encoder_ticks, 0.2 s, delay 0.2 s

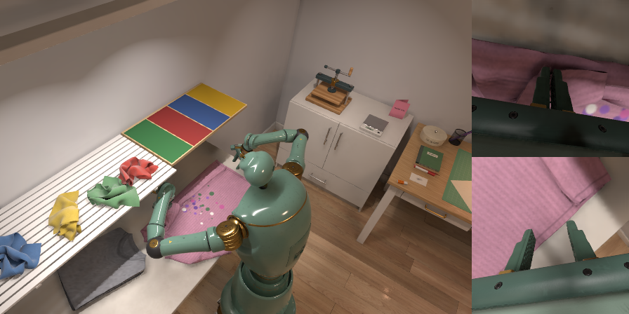R joints 102 72 -86 131 107 -87 21, 469 -255 883, 28 20 -94, 88 -45 17, 46. L joints 82 48 -68 107 103 -112 95, 560 241 831, 21 1 -98, 8 -100 1, 4. Torso joints 200. Base. Camera -327 868 2302, 41 -58 -70, -76 -64 8
3205,2864,1070,3541,3260,1059,2292,46,2984,2595,1273,3261,3223,771,3131,4,200,0,0,2048

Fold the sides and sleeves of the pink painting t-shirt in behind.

3205,2863,1069,3540,3260,1059,2292,46,2989,2578,1276,3225,3220,772,3110,2,200,-9,-1,2050
